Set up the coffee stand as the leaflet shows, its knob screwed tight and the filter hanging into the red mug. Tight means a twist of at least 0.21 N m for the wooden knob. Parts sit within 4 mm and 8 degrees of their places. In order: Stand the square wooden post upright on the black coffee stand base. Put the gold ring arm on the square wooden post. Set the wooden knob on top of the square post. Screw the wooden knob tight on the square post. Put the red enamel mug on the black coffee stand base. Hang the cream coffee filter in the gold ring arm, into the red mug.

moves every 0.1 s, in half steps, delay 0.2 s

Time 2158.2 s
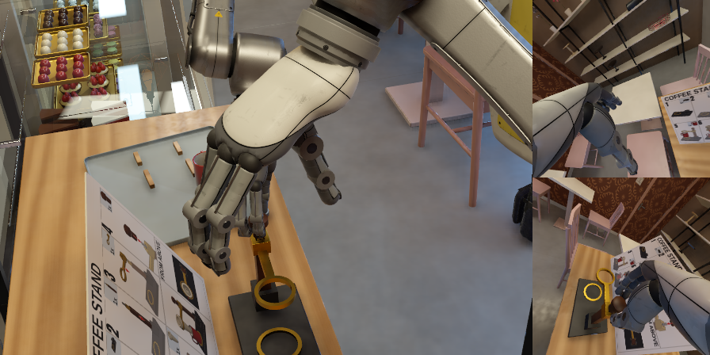C536 R483680471500600500473500404037t514523634i526576636m507577636r489543569e485583568 L491603374500600500583500556104t509510633i525388635m507387635r489387631e575600347

Rr500500501
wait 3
Rt501504500i500496500m500496500
Rt501506500i500494500m500494500
Ri500494500m500494500
Rt501505500i500495500m500495500
Rt500505499i499498499m500498499
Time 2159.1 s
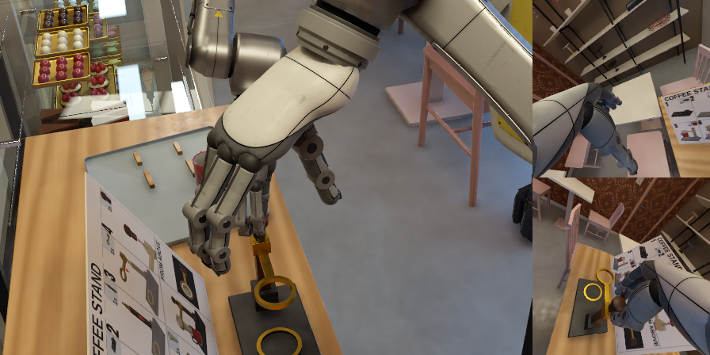C536 R483680471500600500473500404028t515528634i526572636m507573636r489543571e485583568 L491603374500600500583500556104t509510633i525388635m507387635r489387631e575600347

Rt501513496i499494498m499494497r500501497
Rt502520494i498491497m499491496r500500497
Rt501518495i499492498m499492497r500500497
Rt501519495i499490498m500491497r500500497
Rt501518494r500500497
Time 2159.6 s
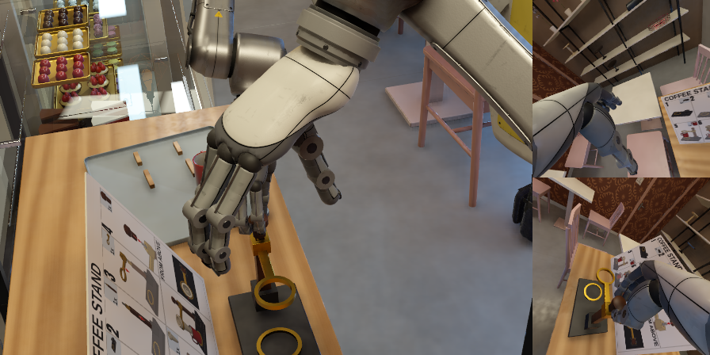C536 R483680471500600500473500404022t515531634i525569635m506570635r489544568e485583568 L491603375500600500583500556104t509510633i525388635m507387635r489387631e575600347

Rt501517495i499491497m500492497r500500497
Rt500509498i499496499m500496499r500500499
Rt500501500i500501500m499500500r500500502
Rt500499500m500501500
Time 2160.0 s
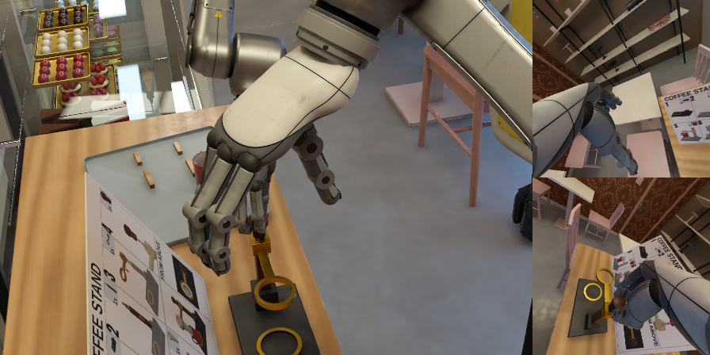C536 R483680471500600500473500404022t515531634i526569635m506570635r489544565e485583568 L491603375500600500583500556104t509510633i525388635m507387635r489387631e575600347

Ri500501500
Ri500501500m500501500
Rt500500499i500502500m500502500
Rt499496500i500505500m500506500
Rt499495500i500505500r500500502
Rr500500503
Rt500498500r500500503
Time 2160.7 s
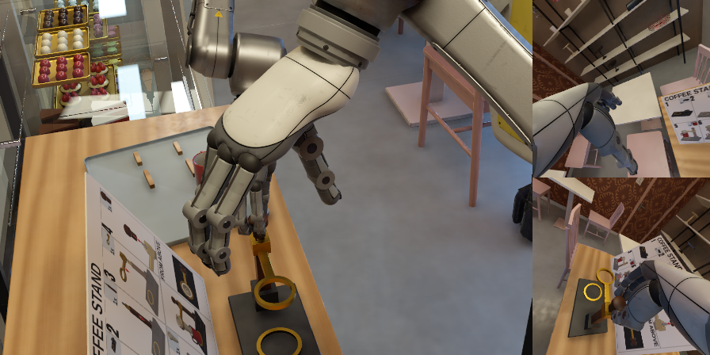C536 R483680471500600500473500404031t515527634i526574636m506574635r489544567e485583568 L491603374500600500583500556104t509510633i525388635m507387635r489387631e575600347

Rr500500502
hold
Rr500500501
hold
Rt501504500i499496500m501497500
Rt501505500i499494500m501495500
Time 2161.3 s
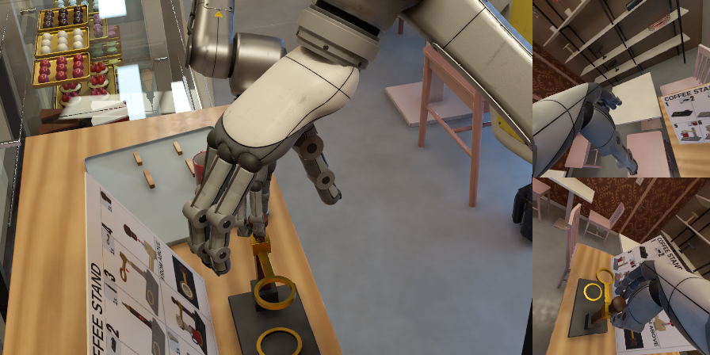C536 R483680471500600500473500404036t514524634i526576636m506577635r489543571e485583568 L491603375500600500583500556104t509510633i525388635m507387635r489387631e575600347

Ri500494500m500495500
Rt501504500i500496500m500495500
Rt501504500m500496500
Rt500503499i500497499m500498499
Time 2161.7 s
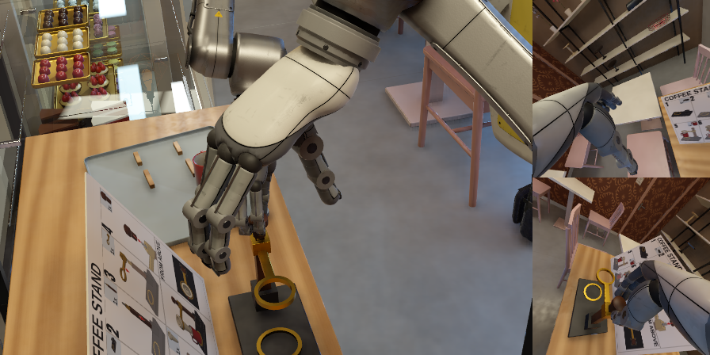C536 R483680471500600500473500404026t515529634i526570636m507572635r489544571e485583568 L491603375500600500583500556104t509510633i525388635m507387635r489387631e575600347

Rt501512497i499493498m500495498r500500497
Rt502520494i498489497m499491496
Rt501519494m499492497r500500497
Rt502519495i499489497m499491497r500500497
Rt501518495m500492497r500500497
Rt501517495i499490497r500500497
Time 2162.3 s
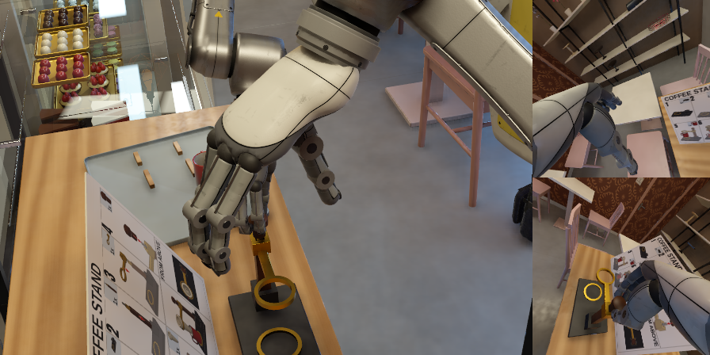C536 R483680471500600500473500404022t515531634i525568636m506569635r489544568e485583568 L491603374500600500583500556104t509510633i525388635m507387635r489387631e575600347

Rt501515496i498491498m500494498r500500497
Rt500508498i499496499m500497499r500500499
Rt500501500i500499500m499500500r500500502
Rt500499500i500501500
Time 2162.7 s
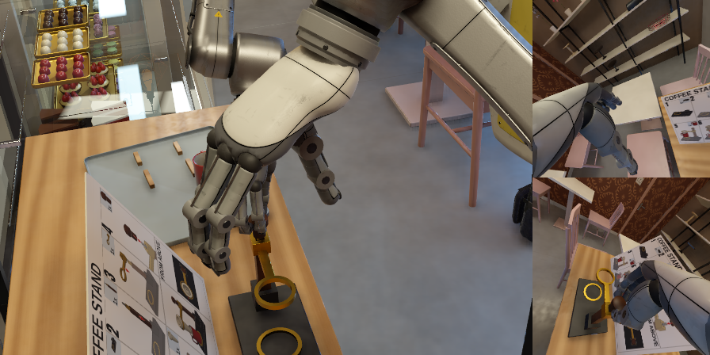C536 R483680471500600500473500404022t515531634i526568636m506569635r489544564e485583568 L491603374500600500583500556104t509510633i525388635m507387635r489387631e575600347

Rm500501500
Ri500501500
Rt500499500i500501500m500502500
Rt499496500i500505500m500505500
Rt499494500i500507500m500506500r500500502
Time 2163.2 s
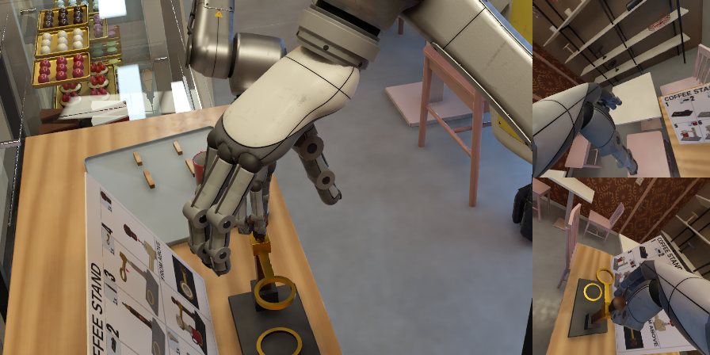C536 R483680471500600500473500404026t515529634i526570636m506571635r489544567e485583568 L491603374500600500583500556104t509510633i525388635m507387635r489387631e575600347

Rt499496500r500500503
Rt500499500m501502500r500500504
hold
Ri499500499
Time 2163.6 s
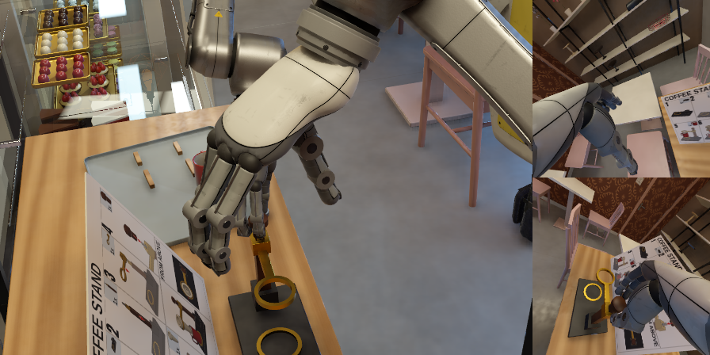C536 R483680471500600500473500404037t514524634i526577636m506577635r489544569e485583568 L491603374500600500583500556104t509510633i525388635m507387635r489387631e575600347

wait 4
Rt501503500i500498500m500497500
Rt501505500i500496500m500495500
hold
Rt501504500i500496500m500495500
Rt501504500i500496500m500496500
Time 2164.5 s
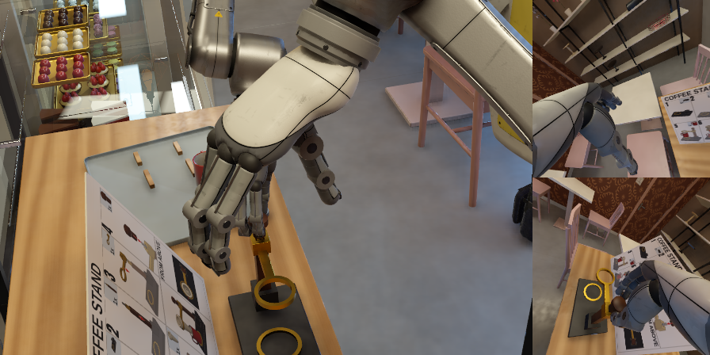C536 R483680471500600500473500404030t515528634i525574635m507573635r489544571e485583568 L491603374500600500583500556104t509510633i525388635m507387635r489387631e575600347

Rt500499500
Rt500504499i500500499m500498499
Rt501512497i500497499m500495498r500500498
Rt502520494i499494498m499492496r500500497
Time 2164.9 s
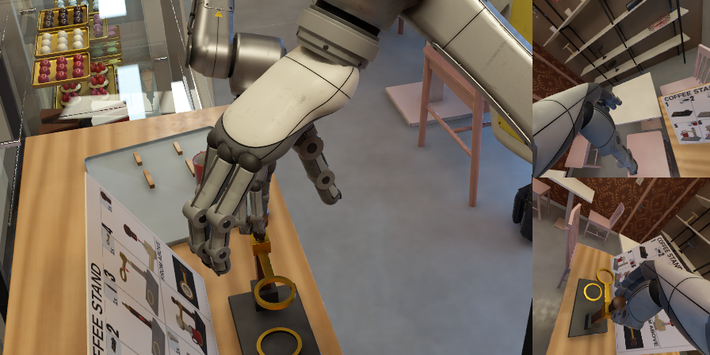C536 R483680471500600500473500404025t515529634i525570635m507570635r489544571e485583568 L491603374500600500583500556104t509510633i525388635m507387635r489387631e575600347

Rt502521493i499492498m499490496r500500497
Rt502521494i499491498m499489496r500500497
Rt501510497i499496499m500495498r500500499
Rt500499500i500501500m501500500r500500502
Rt500499500m501501500r500500502
Rt500499500i500501500m500501500
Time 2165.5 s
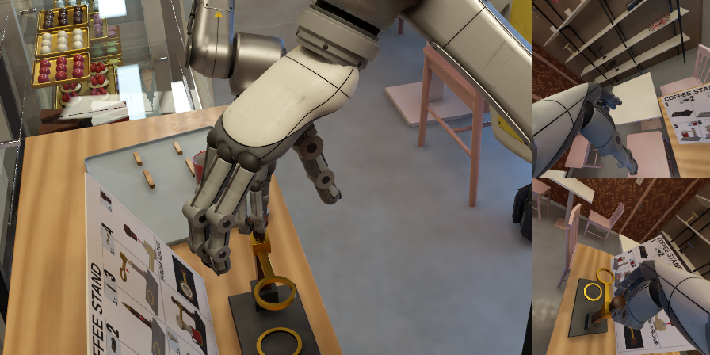C536 R483680471500600500473500404022t515532634i526569635m506569635r489544567e485583568 L491603375500600500583500556104t509510633i525388635m507387635r489387631e575600347

Ri500501500m500502500
Rt500499500i500502500
Rt499497500i500504500m500504500
Ri500502500m500503500
Ri500501500m500503500
Ri500501500m500502500r500500501
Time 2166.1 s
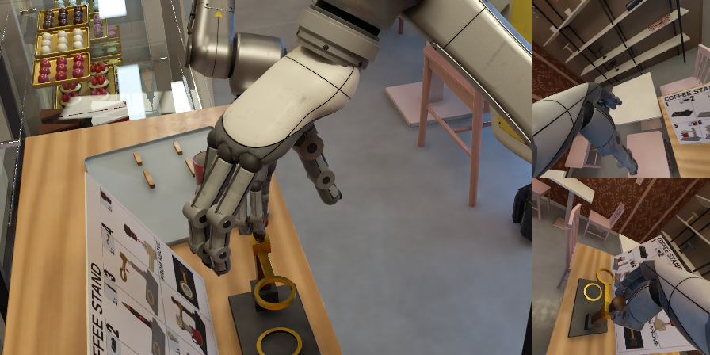C536 R483680471500600500473500404029t515528634i525573635m507573635r489544569e485583568 L491603374500600500583500556104t509510633i525388635m507387635r489387631e575600347

Rt500499500i500502501r500500502
Rt500499500
hold
Ri500501500r500500501
Rt500503500i500496500m500497500
Rt501504500i500495500m500495500
Ri500495500
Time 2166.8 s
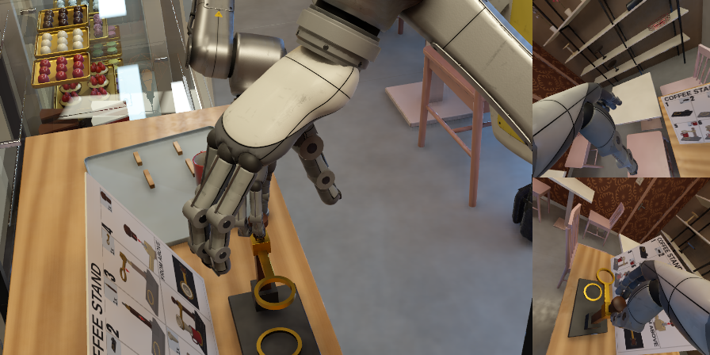C536 R483680471500600500473500404034t515526634i525576636m507576635r489544571e485583568 L491603374500600500583500556104t509510633i525388635m507387635r489387631e575600347

Rt501503500i500495500m500495500
Rt500503500i500497500
Ri500498499m500499499
Rt501512497i499495498m500495498r500500497
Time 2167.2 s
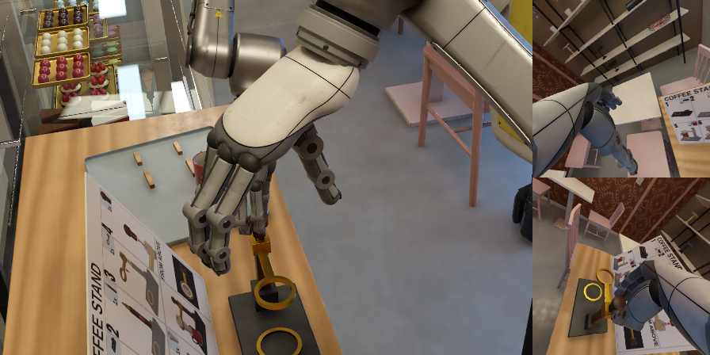C536 R483680471500600500473500404025t515529634i526570636m507570635r489544571e485583568 L491603374500600500583500556104t509510633i525388635m507387635r489387631e575600347

Rt502521494i499491497m499491496
Rt502522493i499490497m499490496r500500497
Rt502522493i498488497m499489496r500500497
Rt502521493r500500497
Rt501520494m500490497r500500497
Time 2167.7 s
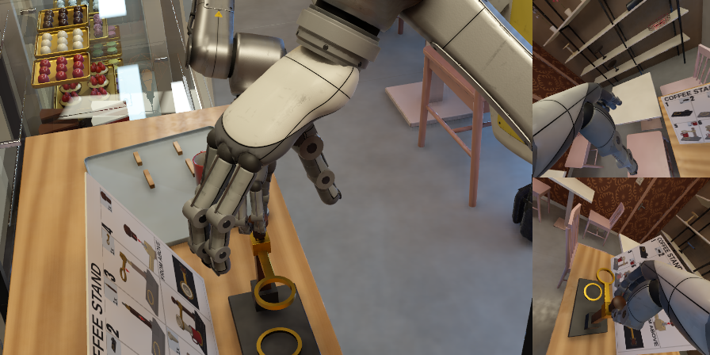C536 R483680471500600500473500404021t515532634i526569635m506569634r489544568e485583568 L491603375500600500583500556104t509510633i525388635m507387635r489387631e575600347

Rt501519494i499490497m500491497r500500497
Rt501510498i499495499m500496499r500500499
Rt500501500i500501500m500500499r500500502
Rt500499500m500501500
Ri500501500
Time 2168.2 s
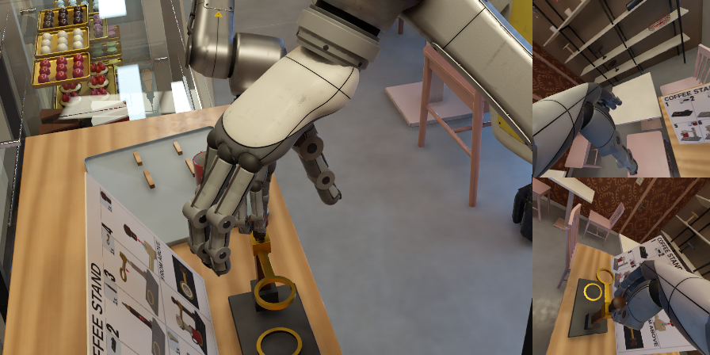C536 R483680471500600500473500404022t515531634i526569635m506569635r489544564e485583568 L491603374500600500583500556104t509510633i525388635m507387635r489387631e575600347

Ri500501500m500501500
Rt500500499i500501500
Rt499496500i500505500m500505500
Rt499495500i500506500m500506500r500500502
Rr500500503
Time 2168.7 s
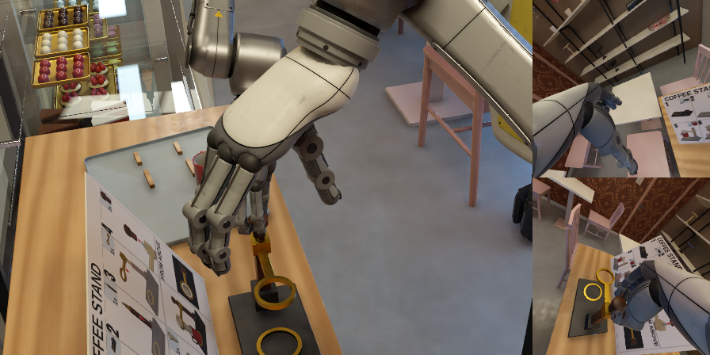C536 R483680471500600500473500404028t515528634i526572636m506572635r489544567e485583568 L491603374500600500583500556104t509510633i525388635m507387635r489387631e575600347

Rt500499500r500500504
hold
Rm501500500
hold
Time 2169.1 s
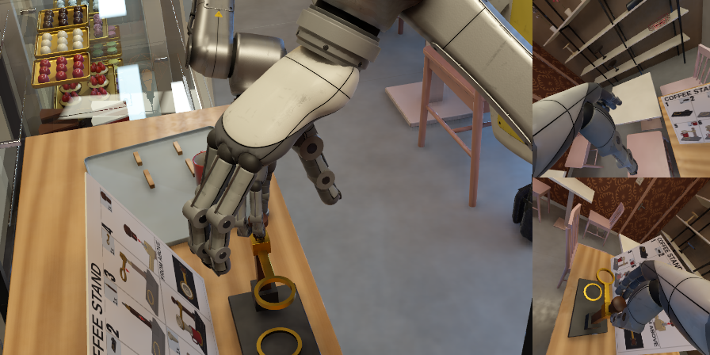C536 R483680471500600500473500404036t514525634i526577636m507577635r489544571e485583568 L491603374500600500583500556104t509510633i525388635m507387635r489387631e575600347

hold
Rt500503500i500496500m500497500
Rt501504500i500494500m500496500
Rm500496500
Rt501503500i500495499m500496500
Rt500503501i500497500m500496501
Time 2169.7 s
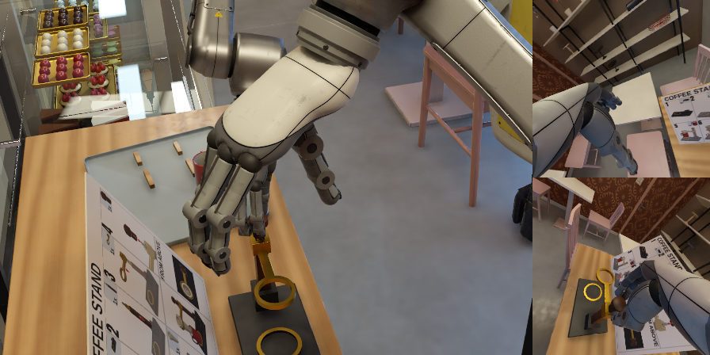C536 R483680471500600500473500404028t515528634i526571636m507573635r489544571e485583568 L491603374500600500583500556104t509510633i525388635m507387635r489387631e575600347

Rm500497500
Rt500507498i499497499m500498499r500500499
Rt501516495i499492498m499494497r500500497
Rt501516495
Rt501516495i499490497m500492497r500500497
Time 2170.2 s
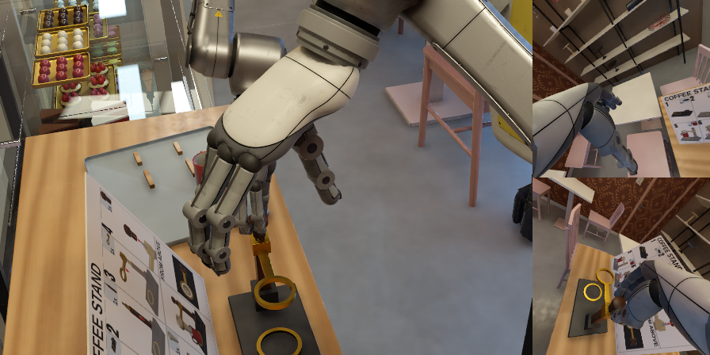C536 R483680471500600500473500404024t515530634i526569635m507571635r489544570e485583568 L491603374500600500583500556104t509510633i525388635m507387635r489387631e575600347

Rt501516495r500500497
Rt500508498i499495499m500496499r500500499
Rt500501500i500501500m499500500r500500502
Rt500499500m499501500r500500502
Ri500501500m500502500
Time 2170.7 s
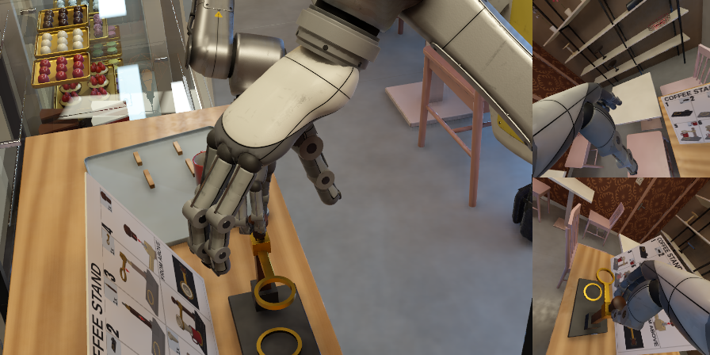C536 R483680471500600500473500404024t515530634i526569635m506570635r489544568e485583568 L491603374500600500583500556104t509510633i525388635m507387635r489387631e575600347

Ri500501500
Rt500499500i500502500m500502500
Rt499496500i500505500m500505500
Rt499495500i500506500r500500502
hold
Rt500499500i499502500r500500502
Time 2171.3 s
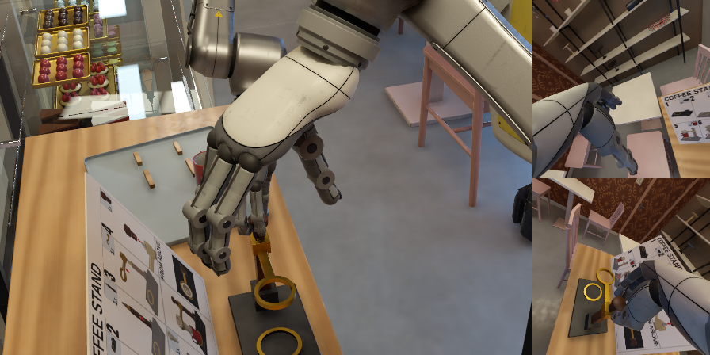C536 R483680471500600500473500404031t515527634i526573635m506574635r489544568e485583568 L491603374500600500583500556104t509510633i525388635m507387635r489387631e575600347

hold
Rr500500501
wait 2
Rt501503500i500496500m500497500
Rt501505500i500495500m500496500
Ri500495500m500496500
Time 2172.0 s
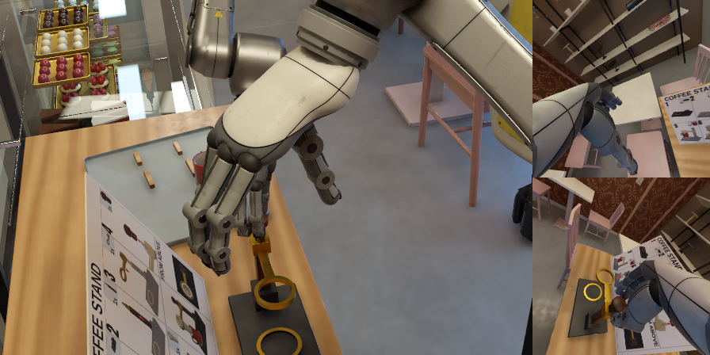C536 R483680471500600500473500404036t514525634i525576635m506576635r489544571e485583568 L491603374500600500583500556104t509510633i525388635m507387635r489387631e575600347

Rt501504500i500495500m500496500
Rt501504500m501496500
Rt500504499i500498499m500499499
Rt501513497i499494498m500496498r500500497
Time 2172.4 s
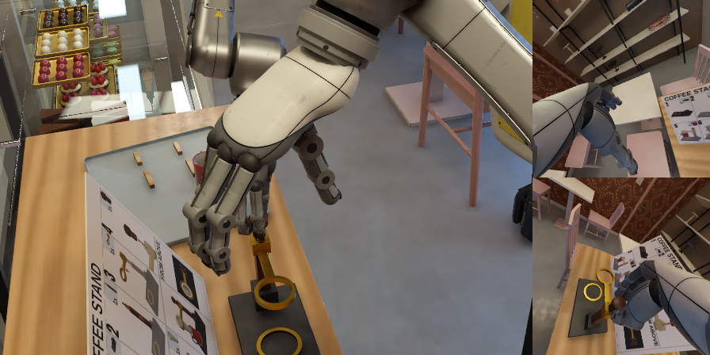C536 R483680471500600500473500404025t515530634i525570636m507571635r489544571e485583568 L491603375500600500583500556104t509510633i525388635m507387635r489387631e575600347

Rt502521493i499490496m499492496
Rt502521493m500491497r500500497
Rt502522493i498488497m500490497r500500497
Rt502522493i498488497r500500497
Rt502522493r500500497
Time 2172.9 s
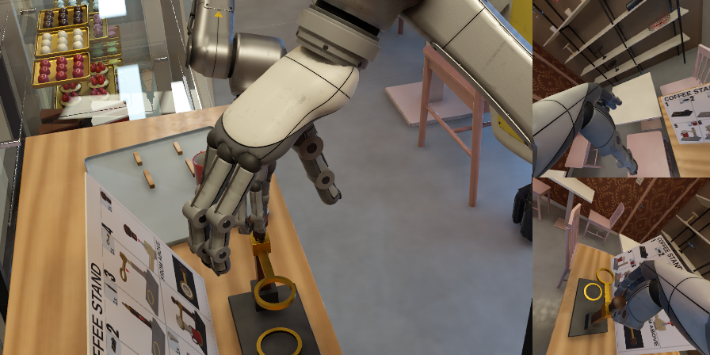C536 R483680471500600500473500404022t516532633i526569635m507570634r489544568e485583568 L491603375500600500583500556104t509510633i525388635m507387635r489387631e575600347

Rt502521494i498489497r500501497
Rt501511497i499495498m500496498r500500499
Rt500501500i500501500m500501500r500500502
Rt500499500
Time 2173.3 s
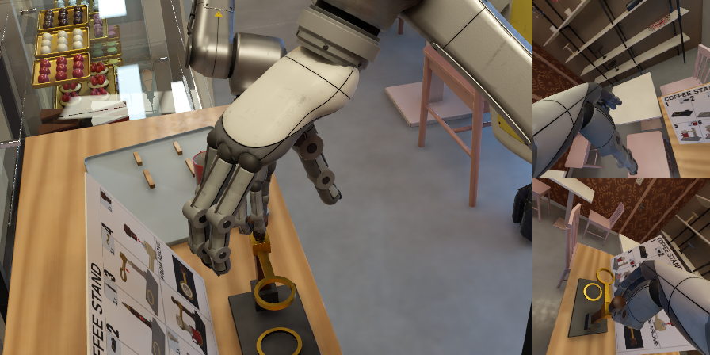C536 R483680471500600500473500404022t515532634i525569635m507569635r489544564e485583568 L491603374500600500583500556104t509510633i525388635m507387635r489387631e575600347

Ri500501500
Rm500501500
Rt500500499i500501500
Rt499496499i500505500m500505500
Rt499495500i500505500m500505500r500500502
Rr500499504
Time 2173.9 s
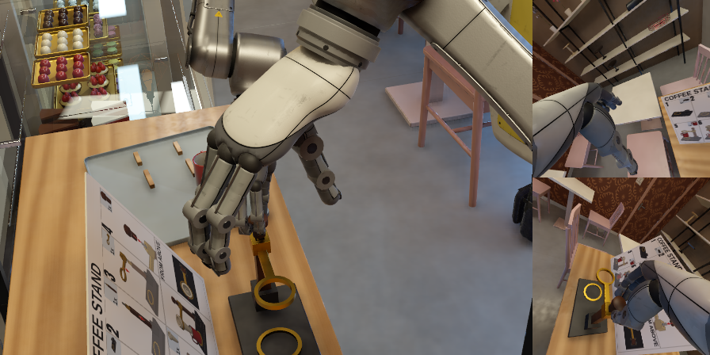C536 R483680471500600500473500404027t515529634i526571635m507572635r489544566e485583568 L491603374500600500583500556104t509510633i525388635m507387635r489387631e575600347

Ri500502500
Rr500500503
hold
Rt500501500
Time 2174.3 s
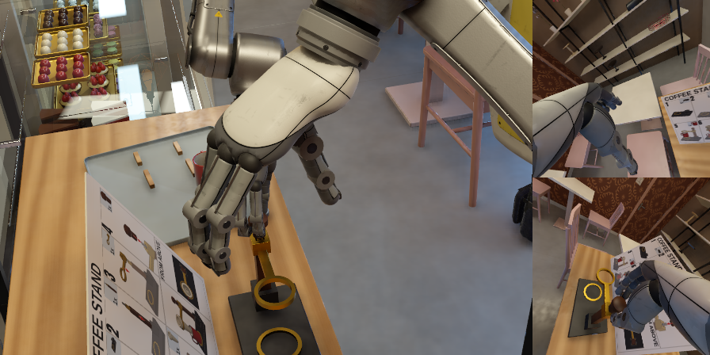C536 R483680471500600500473500404036t514524634i526576635m507576635r489543571e485583568 L491603374500600500583500556104t509510633i525388635m507387635r489387631e575600347

hold
Rt501503500i500497500m500497500
Rt501505500i500495500m500496500
hold
Rt501504500i500495500m500496500
Rt501503500m500496500
Rt500501500i500499500m500501500
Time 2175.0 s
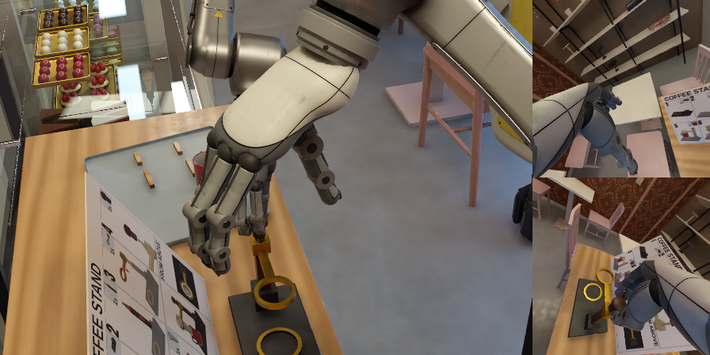C536 R483680471500600500473500404027t515529634i526572635m507573635r489544571e485583568 L491603375500600500583500556104t509510633i525388635m507387635r489387631e575600347

Rt501510498i499496499m500497499r500500498
Rt502519494i499492497m500493497r500500497
Rt502523492i498490496m500490496r500500497
Rt502521493r500500497
Rt502522493i498488497m499490497r500500497
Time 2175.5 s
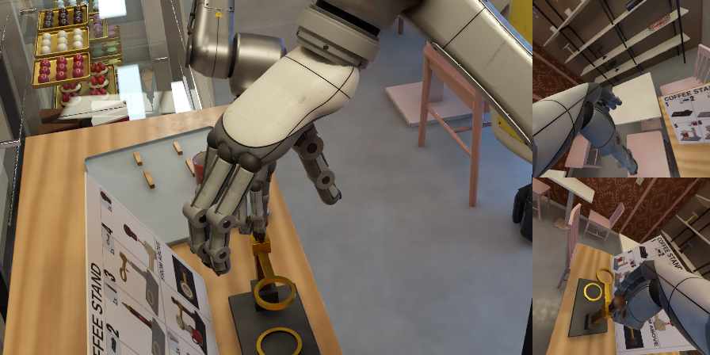C536 R483680471500600500473500404022t516532634i526569635m507570634r489544569e485583568 L491603375500600500583500556104t509510633i525388635m507387635r489387631e575600347

Rt502522493r500500497
Rt502522493r500500497
Rt501521493r500501497
Rt501519494i499490497m500492497r500501497
Rt500510498i499495499m500496499r500500499
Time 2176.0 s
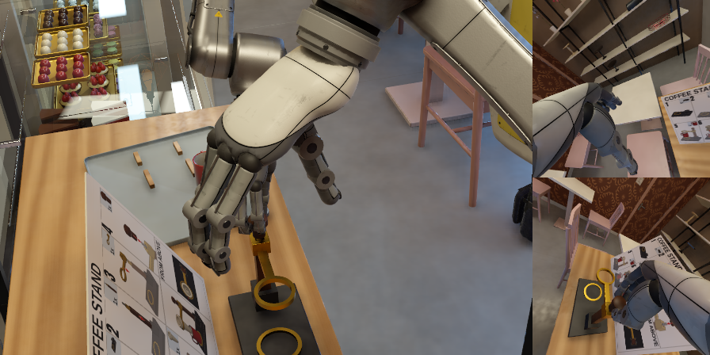C536 R483680471500600500473500404021t516532634i525569635m506569635r489544564e485583568 L491603374500600500583500556104t509510633i525388635m507387635r489387631e575600347

Rt500501500i499500500m500499500r500499502
Rt500499500i500501500m500501500
hold
Ri500501500m500501500
Rt500500499i500501500m500501500
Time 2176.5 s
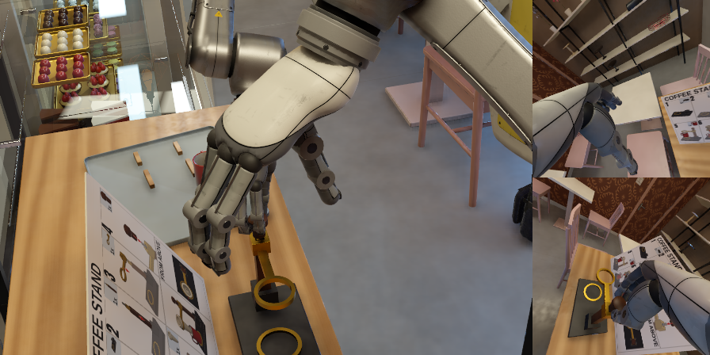C536 R483680471500600500473500404026t515529634i525571635m506571635r489544565e485583568 L491603374500600500583500556104t509510633i525388635m507387635r489387631e575600347

Rt499496500i500505500m500506500
Rt499495500i500506500r500500503
Rr500500505
Rt500498500m501501500r500500505
hold
Rr500500502
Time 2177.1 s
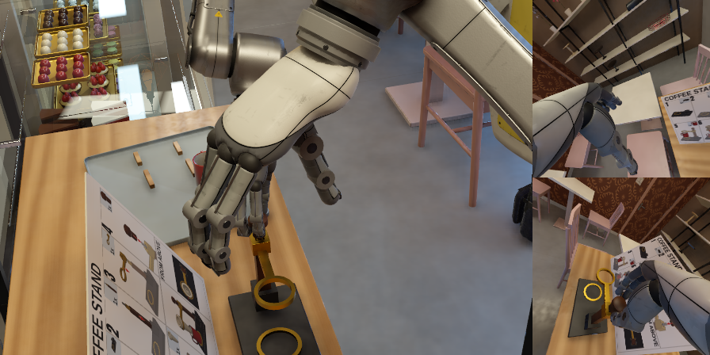C536 R483680471500600500473500404036t514525634i525576635m506577635r489543568e485583568 L491603374500600500583500556104t509510633i525388635m507387635r489387631e575600347

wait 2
Rt500503500i500496500m500497500
Rt501504500i500495500m500496500
Ri500495500m500496500
Rt501503500i500495500m500496500
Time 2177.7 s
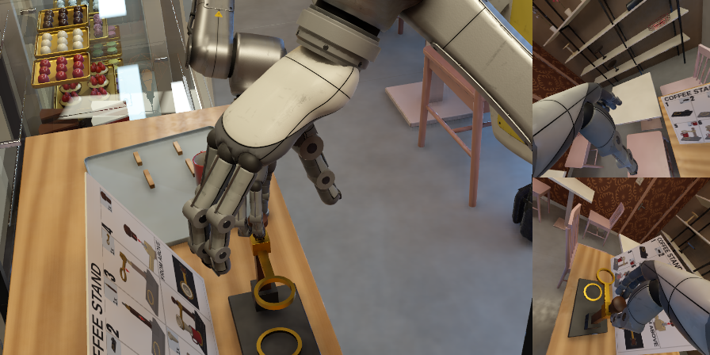C536 R483680471500600500473500404033t515526634i525575636m507575635r489543571e485583568 L491603374500600500583500556104t509510633i525388635m507387635r489387631e575600347

Rt500503500m500496500
hold
Ri500498500m500499500
Rt501511497i499494498m499495498r500500498
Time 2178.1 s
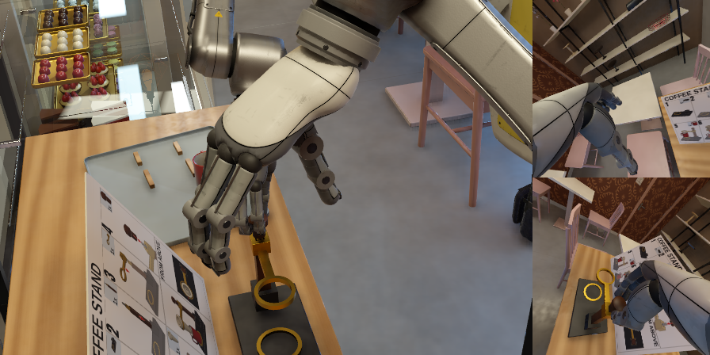C536 R483680471500600500473500404025t515529634i526570636m507571635r489543571e485583568 L491603374500600500583500556104t509510633i525388635m507387635r489387631e575600347

Rt502520494i499489496m499491496r500500497
Rt502521493m499490496r500500497
Rt502521494i498489497r500500497
Rt501521494i498489497m500491497r500500497
Rt501520494r500500497
Rt501519494r500500497
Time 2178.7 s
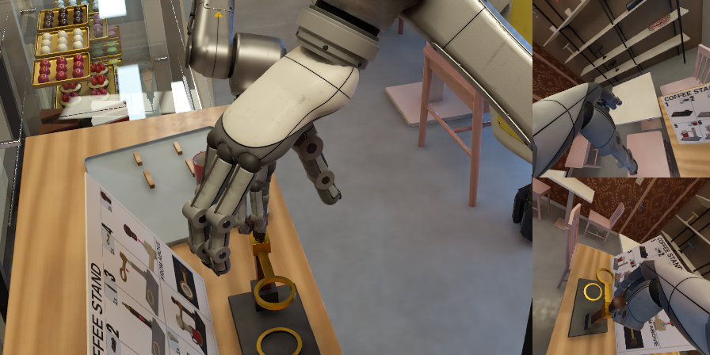C536 R483680471500600500473500404021t515531634i526568635m506569635r489544567e485583568 L491603375500600500583500556104t509510633i525388635m507387635r489387631e575600347

Rt501516495i498490497m500492497r500501497
Rt500508498i499495499m500496499r500500499
Rt500501500i500501500m499500500r500500502
Rt500499500m500501500
Ri500501500
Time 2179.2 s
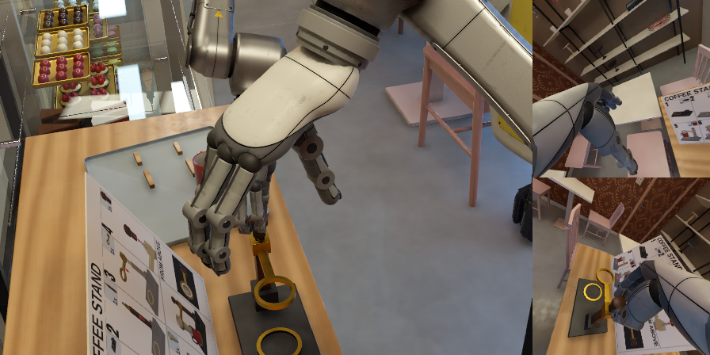C536 R483680471500600500473500404022t515531634i526568636m506569635r489544563e485583568 L491603374500600500583500556104t509510633i525388635m507387635r489387631e575600347

Ri500501500m500501500
Rt500499500i500501500m500501500
Rt499496500i500505500m500505500
Rt499494500i500506500m501506500r500500503
Rt499496500m501504500r500500504
Rt500499500r500500504
